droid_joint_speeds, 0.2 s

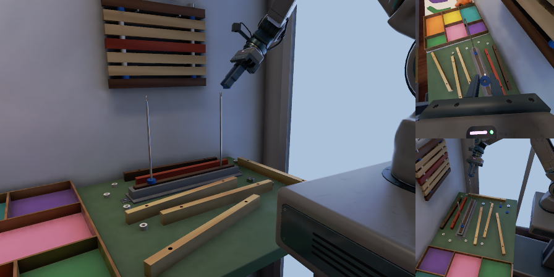R joints 11 35 -4 87 47 71 63, 635 14 300, 11 66 -74, 99 -16 0, 23. Torso joints 580. Base. Camera -103 461 315, 87 -45 -21, -46 -89 -1

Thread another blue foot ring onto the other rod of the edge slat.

[-0.07, 0.00, 0.02, 0.03, 0.02, -0.07, 0.04, 0.83, 0.000, 0.000, 0.000, 0.00]
